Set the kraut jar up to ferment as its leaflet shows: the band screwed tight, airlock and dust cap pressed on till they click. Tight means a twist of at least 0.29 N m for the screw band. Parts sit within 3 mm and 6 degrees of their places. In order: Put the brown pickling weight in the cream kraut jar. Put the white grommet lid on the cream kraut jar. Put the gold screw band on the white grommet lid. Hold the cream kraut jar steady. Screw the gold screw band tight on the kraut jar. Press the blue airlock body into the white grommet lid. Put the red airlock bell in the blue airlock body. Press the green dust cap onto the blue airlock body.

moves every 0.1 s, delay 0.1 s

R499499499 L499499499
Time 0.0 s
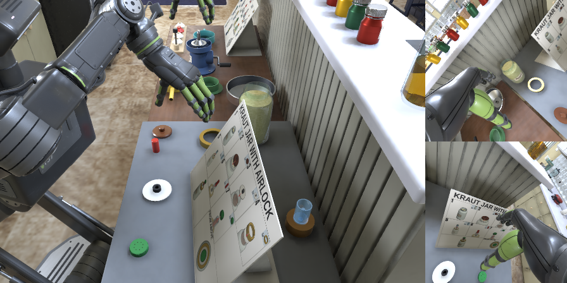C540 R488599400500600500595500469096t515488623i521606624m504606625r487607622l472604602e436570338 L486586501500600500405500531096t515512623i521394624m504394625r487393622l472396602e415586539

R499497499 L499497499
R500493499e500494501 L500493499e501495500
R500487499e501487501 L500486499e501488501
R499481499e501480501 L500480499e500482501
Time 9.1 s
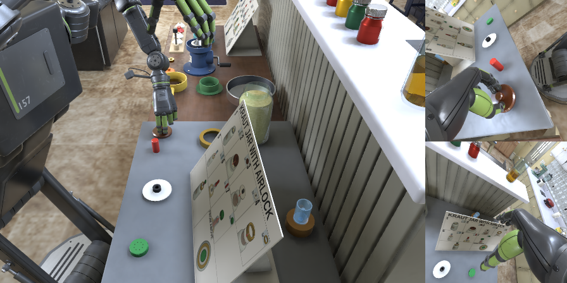C540 R488558400499600500595501469096t515488623i521606624m504606625r487607622l472604602e436529338 L459675481500600500479500598024t515474624i524435625m506435625r490460567l479461560e422573544

Lt499497500i500505500m500505500
Lt499497500i500505500m500505500
Lt500496500i500505500m500506500
Lt500496501i500500499m500506500
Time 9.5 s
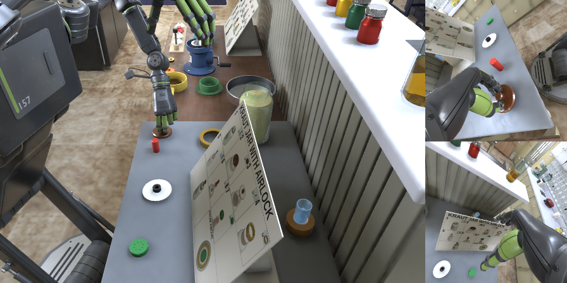C540 R488558400499600500595501469096t515488623i521606624m504606625r487607622l472604602e436529338 L459675481500600500479500598015t515471624i524440626m506441626r490460567l479461560e422573544

Lt500497499i499503499m500502499r500500499l500500499
Lt501489497i499506498m500504497r500500497l500500498
Lt502485495i499509498m499506496l501500497
Lr500500497
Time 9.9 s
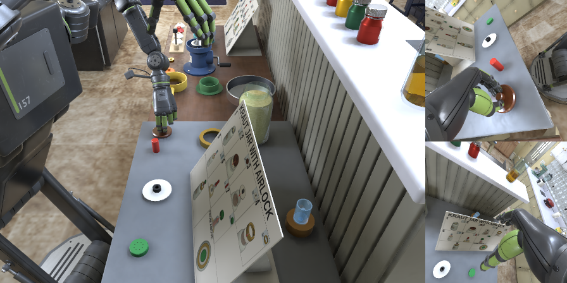C540 R488558400499600500595501469096t515488623i521606624m504606625r487607622l472604602e436529338 L459675481500600500479500598013t515470624i524441625m506443626r490460565l478461559e422573544

Lt502485496i498509498m499507497r500500497l501499497
L498497499i498509497r500500497
L499490499t502484495r500500497l500500498
L499480499i498510496r500500497l500500498
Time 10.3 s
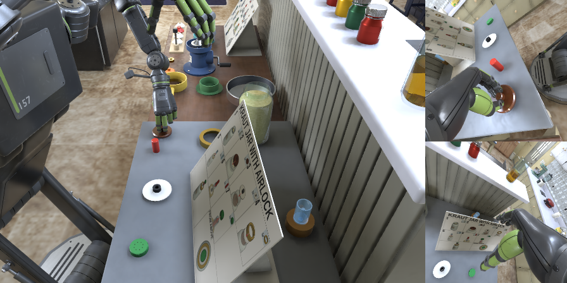C540 R488558400499600500595501469096t515488623i521606624m504606625r487607622l472604602e436529338 L459674481499600500479500598011t515469624i524442626m505444625r490460561l479460555e421573544

L500471498501499500500l500500498
L502465498501497500500t502483494r500499497l500499498
L507464498500496500500t502481494i497511496m500507497l500499498e478494501
L513465499500494500500t502479493i497512495m500508496
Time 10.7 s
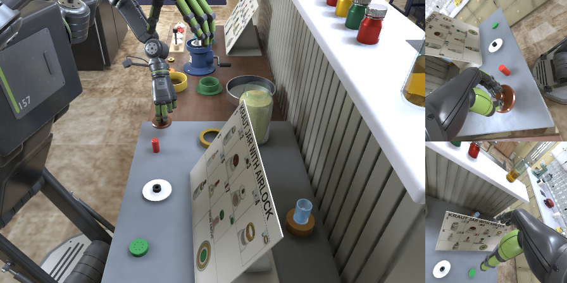C540 R488558400499600500595501469096t515488623i521606624m504606625r487607622l472604602e436529338 L460662481500600501476499597010t515468624i524442626m505444625r490459558l479460553e414569545

L519466499500494500500r499499499l500499499
L524466500500494500500
L529466499500493500500t502480493r500499499
L531467499500493500500
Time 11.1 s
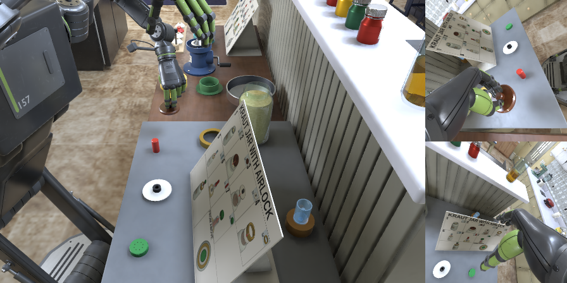C540 R488558400500600500595500469096t515488623i521606624m504606625r487607622l472604602e436529338 L469647481500600500467499594010t515468624i524442626m506444625r490458556l478459551e409568545

L532469500500494499500
L533471501500494499500
L534473500500493500500
L535475499500493500500
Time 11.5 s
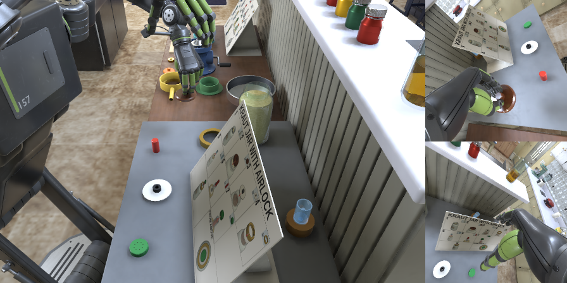C540 R488558400499600500595500469096t515488623i521606624m504606625r487607622l472604602e436529338 L484635481500600500458500591010t515468624i524442626m506444625r490458556l478458551e415570545

L535478499500494499500
L533481498500494499500
L532484497500493500500
L532486495500493500500
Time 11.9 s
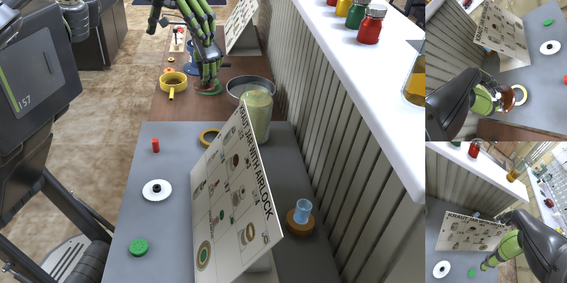C540 R489558400499600500595501469096t515488623i521606624m504606625r487607622l472604602e436529338 L497627481500600500451500587010t515468624i524442626m506444625r490458556l478458551e425572544

L534487495500493499500
L536486495501493499500
L538488495501493499500
L538490494500493499500
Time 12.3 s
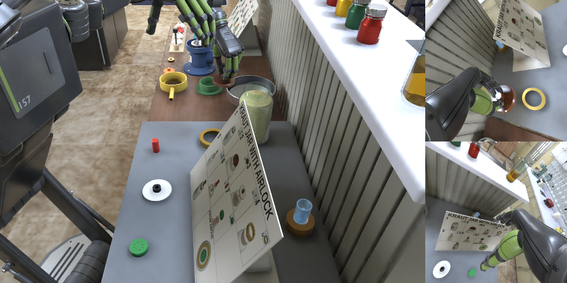C540 R488558400500600500595500469096t515488623i521606624m504606625r487607622l472604602e436529338 L515621479500600500441500581010t515468624i524442626m506444625r490458556l478458551e437575540

L538492495500493500500
L536494496500494500500e529501485
L531500497500496499500
L525505498
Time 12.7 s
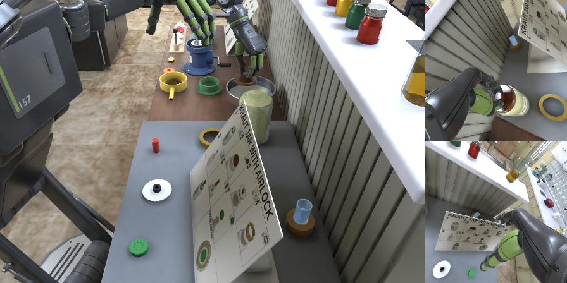C540 R489557400500600500595500469096t515488623i521606624m504606625r487607622l472604602e436528338 L531619477499600500434500575010t515468624i524442626m506444625r490458556l478458551e451577534

L517507498
L511503498
L505500499t501480493i497513495m500507497r499499500
hold
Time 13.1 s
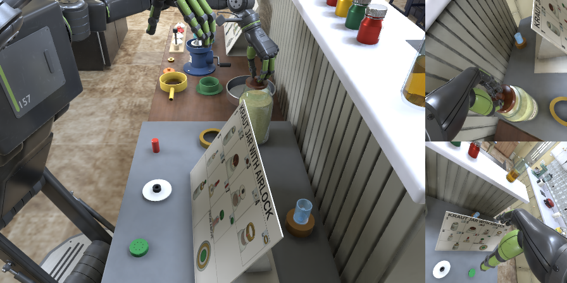C540 R489558400499600500595501469096t515488623i521606624m504606625r487607622l472604602e436528338 L539622477500600500433500574010t515468624i524442626m506444625r490458556l478458551e457578529

hold
hold
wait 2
L499500499
L499502500
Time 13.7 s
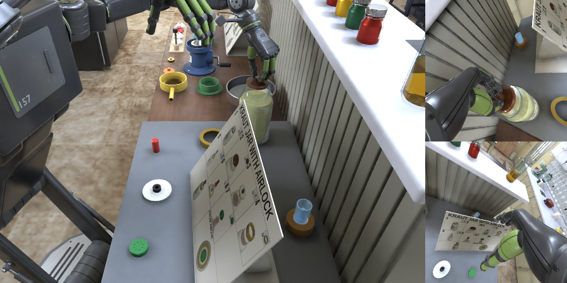C540 R488558400500600500595500469096t515488623i521606624m504606625r487607622l472604602e436528338 L539622477500600500433500574010t514468624i523441626m506444625r490457556l478458551e457578529

L499503500
L499504500
L498505499
L498505498
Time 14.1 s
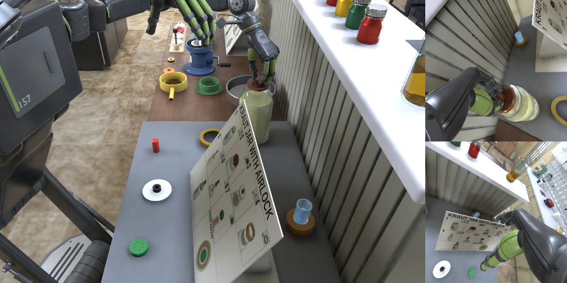C540 R488558400499600500595501469096t515488623i521606624m504606625r487607622l472604602e436528338 L539624477500600500433500574010t514468624i523441626m506444625r490457556l478458551e457578529

L498504498
L498504499
L498504499
L499504500
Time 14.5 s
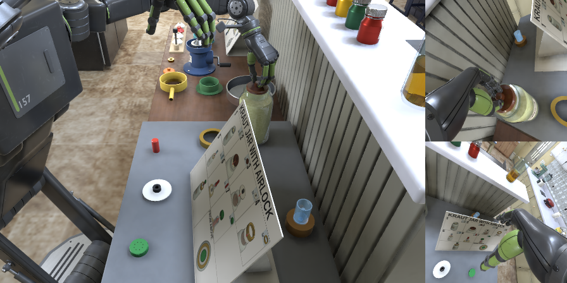C540 R488558400499600500595501469096t515488623i521606624m504606625r487607622l472604602e436528338 L539627477500600500433500574010t514468624i523441626m506444625r490457556l478458551e457579529

L499504500
L499504499
L499504498
L499504499
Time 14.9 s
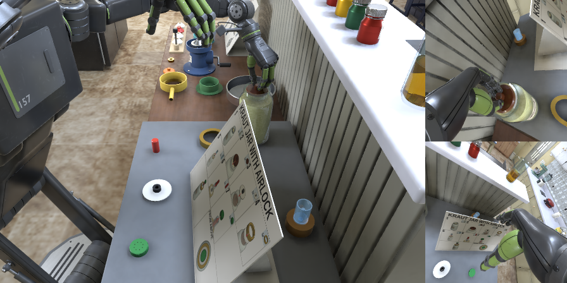C540 R488558400499600500595501469096t515488623i521606624m504606625r487607622l472604602e436528338 L539629477500600500433500574010t514468624i523441626m506444625r490457556l478458551e457579529

L498504499
L498504499
L499504500
L499503500
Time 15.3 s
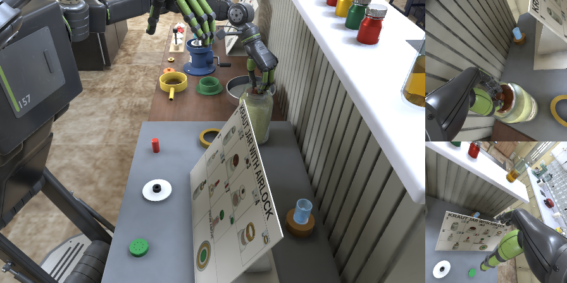C540 R488558400499600500595501469096t515488623i521606624m504606625r487607622l472604602e436528338 L539632476500600500433500574010t514468624i523441626m506444625r490457556l478458551e457580529

L499503500
L498502500
L498502500
L498502499
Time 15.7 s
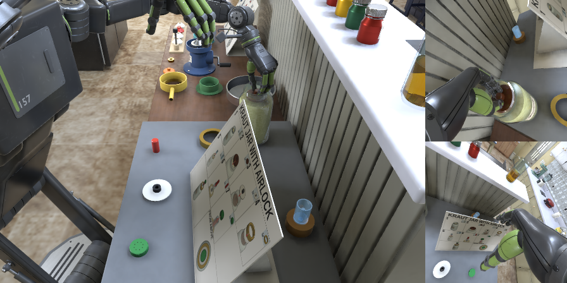C540 R488558400499600500595501469096t515488623i521606624m504606625r487607622l472604602e436528338 L539634477500600500433500574010t514468624i523441626m506444625r490457556l478458551e457581529

L499502499
L499498499
hold
hold
